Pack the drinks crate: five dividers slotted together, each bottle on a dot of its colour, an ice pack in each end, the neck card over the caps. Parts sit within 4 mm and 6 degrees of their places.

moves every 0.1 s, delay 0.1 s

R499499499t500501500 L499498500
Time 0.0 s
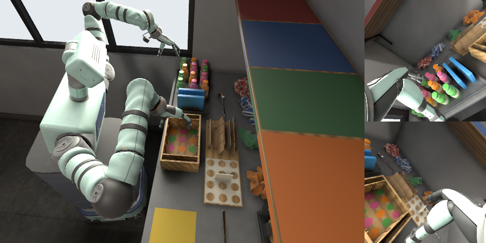C551 R496646363500600499600500505081t513490603i518589604m503589605e464615289 L484649482501600500400501492081t513510603i518411604m503410605e391605508

R502501501t500506501i500494501m500494500
R508503504500501500500t500511501i500489501m500488500 L498499499
R517508509500502500500t500515501i500488501m500488500
R526512514500502500500t500513500i500489500m500488500
R533515517500503499500t500511500i500489500m500488500
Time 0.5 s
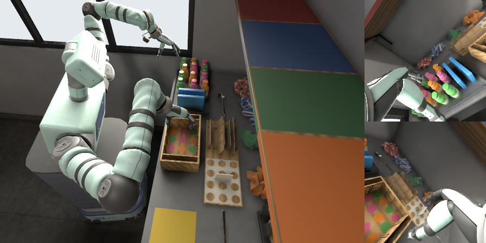C551 R504650367499600499600501503060t513504605i518576606m503577605e469616294 L484649482501600500400501492081t513510603i518411604m503410605e391605508

R535518519500503499500t500512500i500489500m500488500
R536519519501503499500t500513500i500489500m500488500
R536519519501503499500t500512500i500489500m500488500
R536519519500503499500t500510500i500488500m500488500
R536518519500503498500t500510500i500488500m500488500
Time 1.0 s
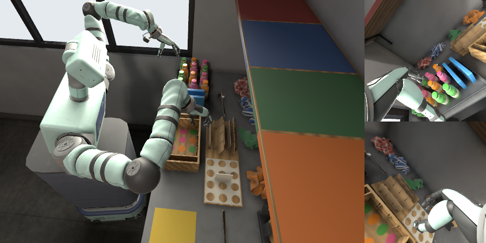C551 R522660377498600499600502497030t513519605i518561606m503561605e477621305 L484649482501600500400501492081t513510603i518411604m503410605e391605508

R536518519501504498500t500503499i500496499m500498499
R536518519501504499500t501513496i500490497m500495498
R536518520500503499500t500502500i500497500m500497500e513520534
R536517520500503498500t500505499i500496499m500497500
R536517519501503498500t501512496i499491497m500495499
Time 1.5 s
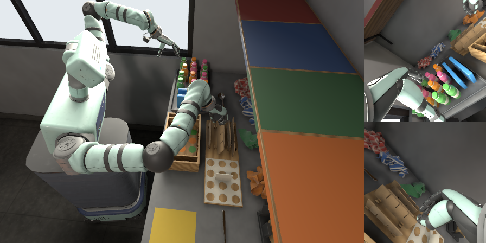C551 R545671390499600499599501490009t513529604i518550605m503551605e486631327 L484649482501600500400501492081t513510603i518411604m503410605e391605508

R534518517501503498500t500498501i500501500m500501500
R530518514t501505498i500496499m500497499
R525517512500502499500t499493503i501505502m500501501e499514537
R520518510t500502500i500499500m500499500
R517517508501500498500t499495502i500504502m500502501
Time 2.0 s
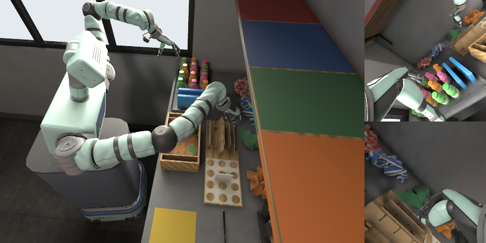C551 R560681398498600499599502486004t513532603i518547604m503549604e487637344 L484649482501600500400501492081t513510603i518411604m503410605e391605508

R514517505
R512517505i500503501
R509513505
R505509503e487511535
R501505500
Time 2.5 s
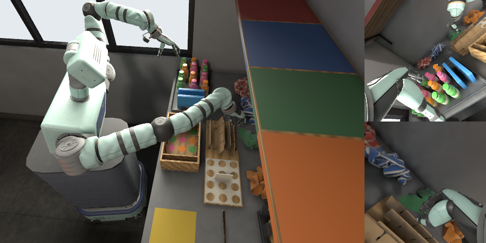C551 R568690402499600500599501486010t512529604i518550605m503551605e484645360 L484649482501600500400501492081t513510603i518411604m503410605e391605508

R498501498
hold
hold
hold
hold
R496500497
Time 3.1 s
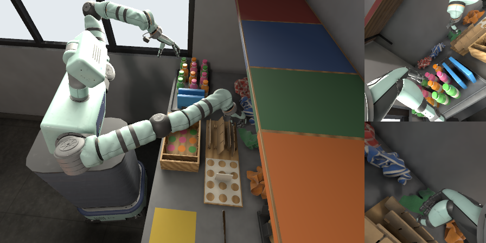C551 R568692402500600500599500486010t512528604i518551605m503551605e481647365 L484649482501600500400501492081t513510603i518411604m503410605e391605508

R496503496
R497507495
R496509495500500500500
R496509497
R496509498
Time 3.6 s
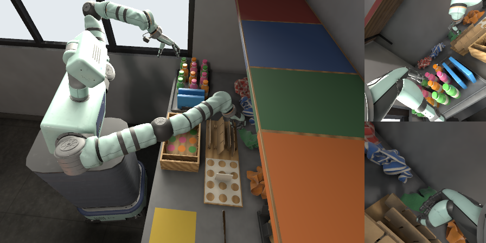C551 R568695401500600499599500486010t512528604i518551605m503551605e483648361 L484649482501600500400501492081t513510603i518411604m503410605e391605508

R496509498
R497509498
R498506498
R497503498
hold
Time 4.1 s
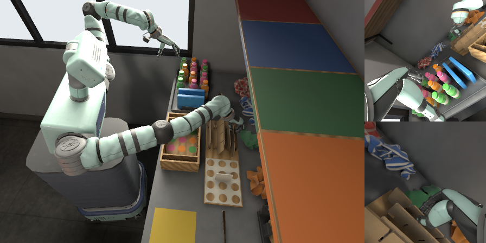C551 R568701401500600500599500486010t512528604i518551605m503551605e483651361 L484649482501600500400501492081t513510603i518411604m503410605e391605508

hold
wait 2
Rt500503500i500497500m500497500
Rt500505500i500495500m500495500
Ri500495500
Rt500505500i500494500m500495500
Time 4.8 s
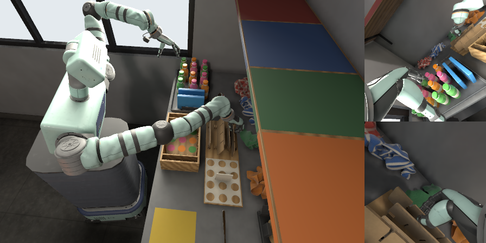C551 R568701401500600500599500486006t512530604i518549606m503549605e483651360 L484649482501600500400501492081t513510603i518411604m503410605e391605508

Rt500505500i500495500m500495500
Rt501505498i500496498m500499499
Rt502516493i499489495m500496497
Rt504527486i498483491m501493495
Rt504529484i498482490m501491495
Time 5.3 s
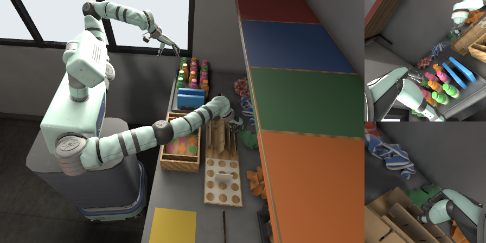C551 R568701401500600500599500486000t513534604i518544605m503546605e483651360 L484649482501600500400501492081t513510603i518411604m503410605e391605508

Ri498481490m501490495
R497498498
R497497498t504527485
R497494498
R497489497
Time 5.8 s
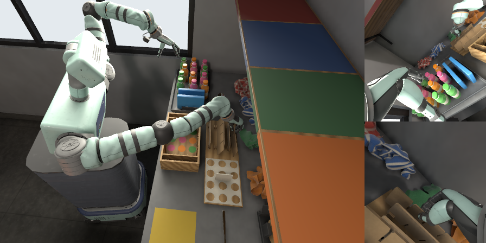C551 R568701401500600500599500486000t512535604i518544605m505546605e483651361 L484649482501600500400501492081t513510603i518411604m503410605e391605508

R497483498
R496477498
R496472498
R495470497
R494468497
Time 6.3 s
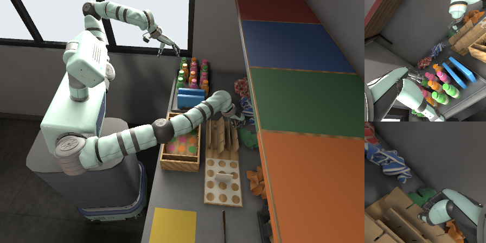C551 R568692401500600499599500486000t512535604i518544605m505546605e484646359 L484649482501600500400501492081t513510603i518411604m503410605e391605508

R489471497
R480478496
R470486495e506488464
R461494494
R456498493500501501500t505527486m499489494
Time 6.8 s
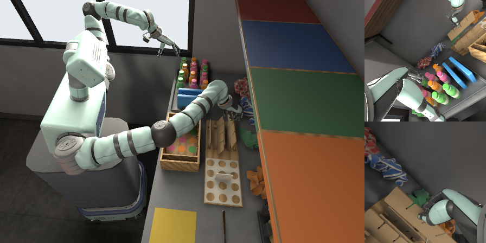C551 R560679399501600499599499486000t512535604i518544605m505546605e486636346 L484649482501600500400501492081t513510603i518411604m503410605e391605508

R454498494
R454498494
R455499493e498493479
R455498492500501501500
R456498493
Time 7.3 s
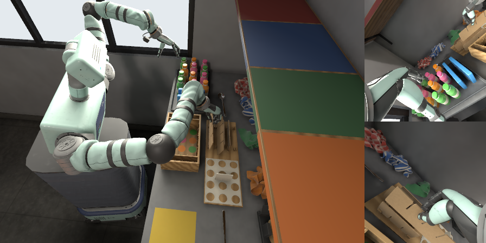C551 R535678396501600500599499486000t512535604i517544605m503545605e486630329 L484649482501600500400501492081t513510603i518411604m503410605e391605508

R457497494
R459498494
R465498495e498497495
R476498497
R486499498500501502500
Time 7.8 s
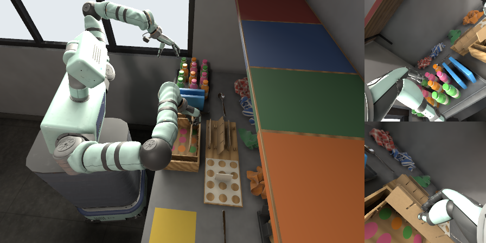C551 R513678393501600500599499485000t512535604i517544605m503545605e484625322 L484649482501600500400501492081t513510603i518411604m503410605e391605508

hold
hold
hold
hold
hold
hold
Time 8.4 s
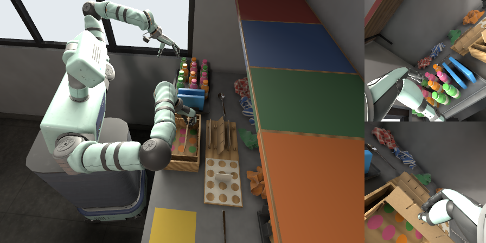C551 R510678392499600500599500484000t512535604i517544605m503545605e483624322 L484649482501600500400501492081t513510603i518411604m503410605e391605508

R498497498
hold
hold
hold
R499500499499500498500
R499501499499499497500
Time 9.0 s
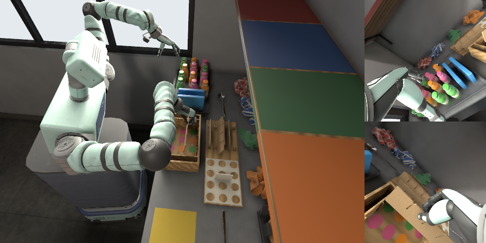C551 R510678392500600499599500484000t512535604i517544605m503545605e483624321 L484649482501600500400501492081t513510603i518411604m503410605e391605508

R499503499500499496500
R499505499499499494500e500499502
R499506499499498494500
R498506500499498494500e499495505
R498505499499499495500
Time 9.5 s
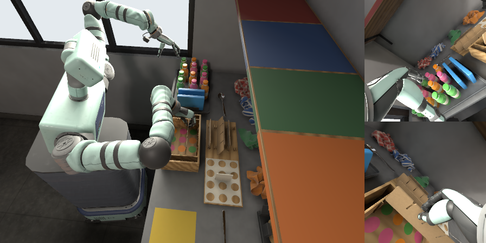C551 R510681392509600498599490487000t512535604i517544605m503545605e483623322 L484649482501600500400501492081t513510603i518411604m503410605e391604508

R499502499499500497500e499495504
hold
hold
hold
R499499499
R499500500e500497502
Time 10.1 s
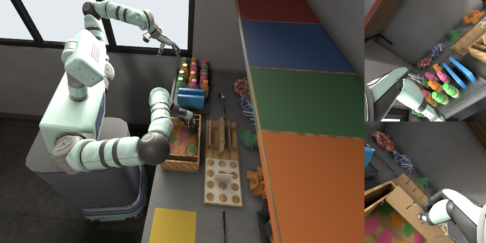C551 R510682392513599497598486487000t512535604i517544605m503545605e483621324 L484649482501600500400501492081t513510603i518411604m503410605e391605508

R498500500
R498500500501500500500e499497502
R499501500
R499503500 L498498499
R499505500
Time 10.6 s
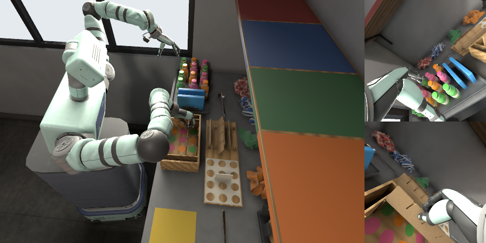C551 R510684393513599497598486487000t512535604i517544605m503545605e482619325 L484649482501600500400501492081t513510603i518411604m503410605e391605508

R500507499
R500509499
R499510499e502504504
R499512499e501501506
R500513499
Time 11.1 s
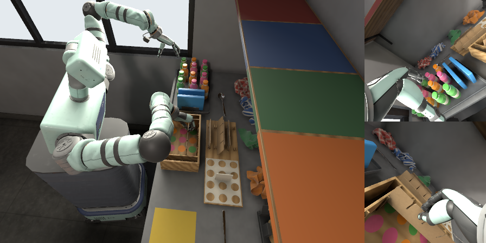C551 R510689393513599497598487487000t512535604i517544605m503545605e483621327 L484649482501600500400501492081t513510603i518411604m503410605e391605508

R499513499
R499513499e502505506
R499513499e501501508
R498512499
R499511499
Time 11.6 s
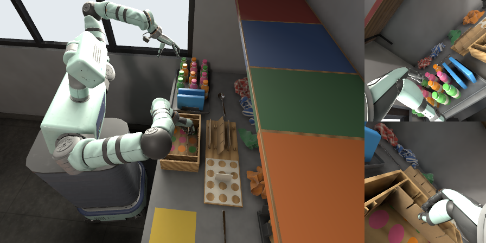C551 R510698392513599497598487487000t512535604i517544605m503545605e484622330 L484649482501600500400501492081t513510603i518411604m503410605e391606508

R499507499
R498504499
R499501500
R499500500
hold
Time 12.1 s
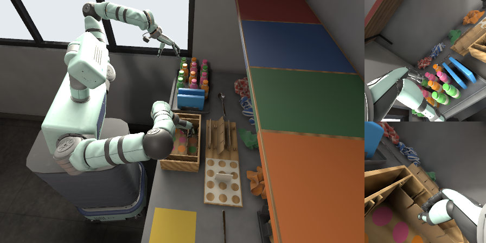C551 R510701393513599497598487487000t512535604i517544605m503545605e485625331 L484648482501600500400501492081t513510603i518411604m503410605e391606508

hold
hold
R499499499
R499500499
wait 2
Rt503520490i499485493m501492496
Rt501507498i500495498m500497499
Rt500499500i500501500m500501500
Rt500499500m500501500
Rt500498500i500502500m500502500
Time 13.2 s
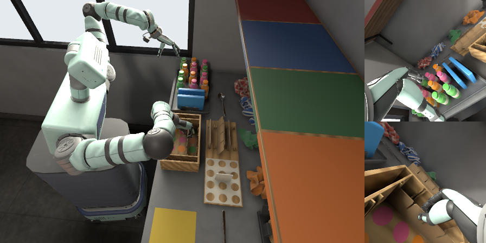C551 R510701393513599497598487487000t512534604i518545606m503546605e485625331 L484649482501600500400501492081t513510603i518411604m503410605e391606508

Rt500498500i500502500m500502500
Rt500495500i500505500m500505500
Rt501495500
Rm500503500
hold
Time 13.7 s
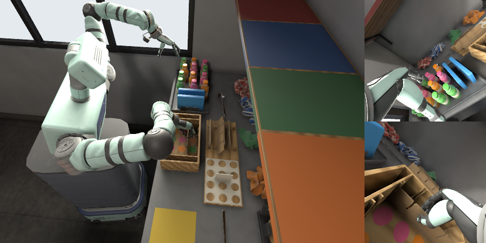C551 R510702393513599497598487487010t512529604i517551606m503552605e485625331 L484649482501600500400501492081t513510603i518411604m503410605e391606508

Rm501500500
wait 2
R499495499
R499490499
R499482499
R500476500
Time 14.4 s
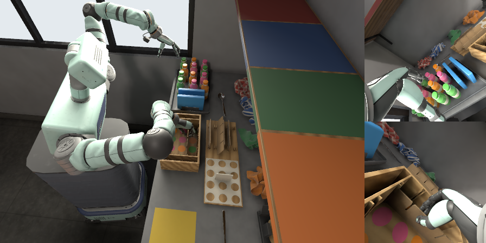C551 R510700393513599497598486487012t513528604i517551606m504552605e484624331 L484649482501600500400501492081t513510603i518411604m503410605e391606508

R505475503500500499500
R512479507
R522486513500500498500
R531492519500500497500
R535496522500499497500
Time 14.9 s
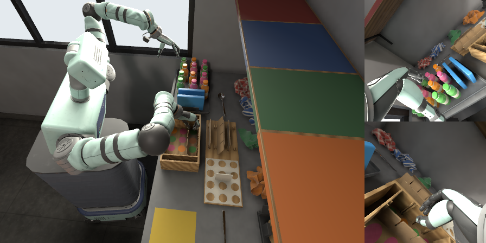C551 R516689396515599497598485487012t513528604i517551606m504552605e482619332 L484648482501600500400501492081t513510603i518411604m503410605e391606508

R537498524500499496500
R538499525501499495500
R537500526501499495500
R537500526501499496500
R537500526501499496500
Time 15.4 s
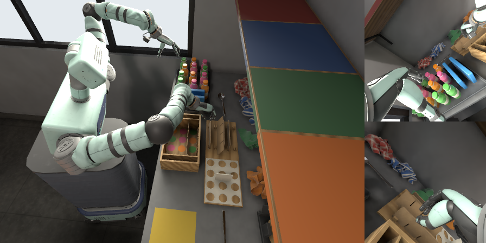C551 R537689411520598497597479488012t513528604i517551606m504552605e484627346 L484649482501600500400501492081t513510603i518411604m503410605e391606508

R532503521501499495500
R526506515
R519510508500499497500
R512511502
R507509499
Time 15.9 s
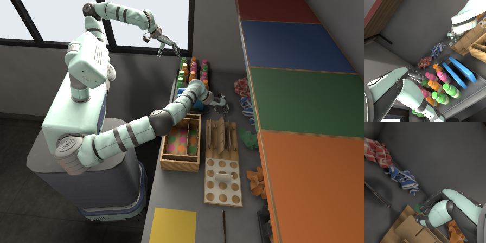C551 R554692421525597497596475489012t513527604i517551606m504552605e483638361 L484649482501600500400501492081t513510603i518411604m503410605e391606508

R503506499
R501503499
hold
hold
hold
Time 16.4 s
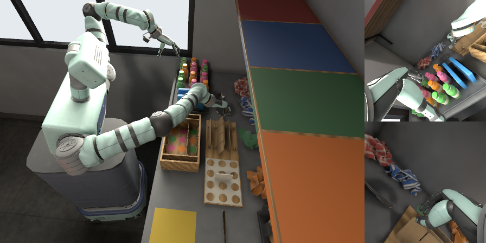C551 R556695422526597497596474489012t513527604i517551606m504552605e482642363 L484649482501600500400501492081t513510603i518411604m503410605e391606508

R498500498
R497502498
R497504497
R497507497
R498508498
